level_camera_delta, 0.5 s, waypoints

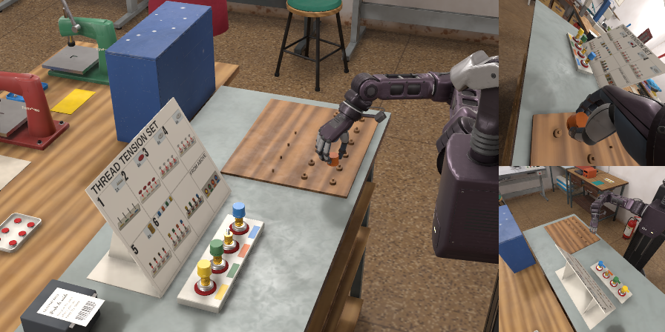R 204 1031 1539, 0 100 1, -88 1 -48, 23, tips 13 21 104, 18 56 105, 3 57 105, -11 51 102, -23 53 92. Base. Camera 1127, -1 57 82, 100 2 0

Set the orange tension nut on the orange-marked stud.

R359473359499514500486t501511497i500494499m500495498r500501500l500500500 B500500500
